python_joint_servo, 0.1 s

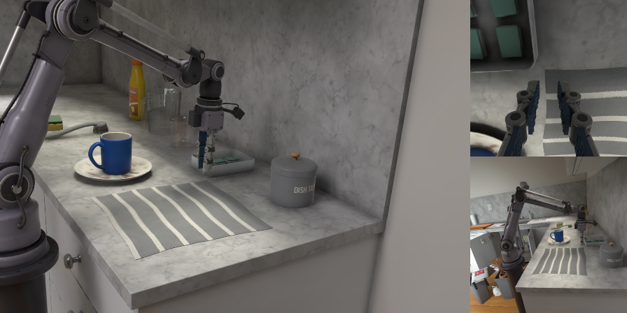R joints -14 28 114 2 91 19, 489 133 52, -2 2 -100, -8 -100 -2, 22. Camera -125 -877 452, 55 78 -30, 83 -56 6
arm.servo_j([-0.251, 0.488, 1.982, 0.029, 1.586, 0.331])
arm.gripper.move(0.022)

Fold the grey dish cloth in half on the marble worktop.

arm.servo_j([-0.254, 0.490, 2.000, 0.009, 1.567, 0.312])
